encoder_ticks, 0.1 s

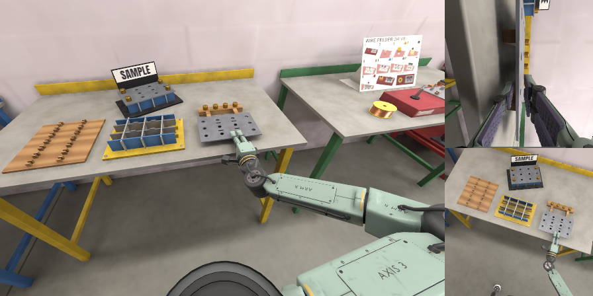R joints 78 99 -114 133 -27 -44 -152, 784 -37 870, 97 23 -11, 10 3 99, 18. Torso joints 587. Base. Camera 239 2 1322, 73 2 -68, 3 -100 0
2933,3176,747,3561,1740,1545,320,18,587,0,0,2048

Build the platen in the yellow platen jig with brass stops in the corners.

2904,3174,751,3531,1753,1548,323,18,587,0,0,2048
